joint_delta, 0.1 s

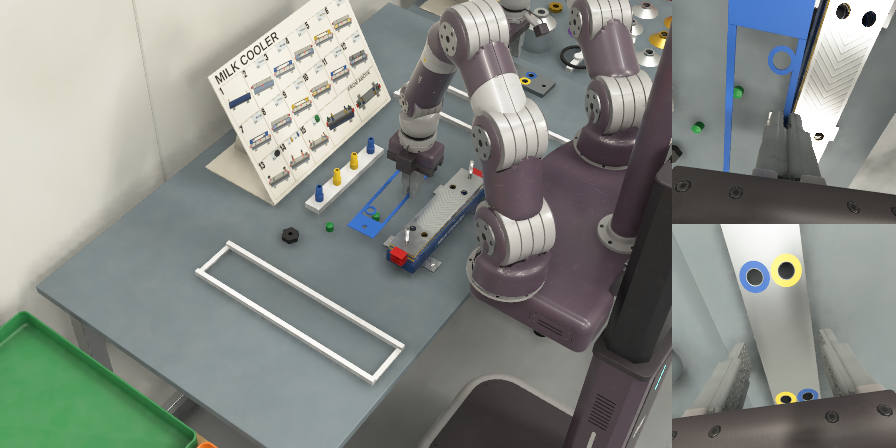R joints 41 57 14 64 0 45 -38, 449 -525 34, 0 0 -100, 5 100 0, 68. L joints -29 20 20 117 -2 23 125, 344 33 114, 1 1 -100, -100 -6 -1, 5. Torso joints 750. Base. Camera -336 1187 1445, 41 -55 -73, -80 -60 0

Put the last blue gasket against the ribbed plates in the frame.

L414515486467527532541499
